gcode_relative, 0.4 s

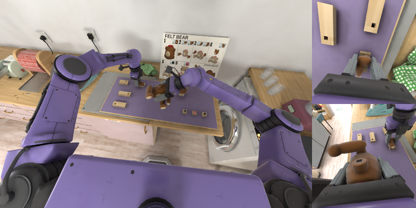R 481 34 149, 0 77 -64, 100 -1 -1, 79. L 647 194 39, 2 2 -100, 100 -6 2, 39. Base. Head 6 58. Camera 119 7 615, 53 5 -85, 10 -99 0

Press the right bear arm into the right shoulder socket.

T1 G91 G1 X0.0 Y-0.3 Z0.1 A0.1 B-0.5 C0.5 S69.0
T2 G91 G1 X0.7 Y0.0 Z17.0 A0.0 B0.0 C0.0 S28.6
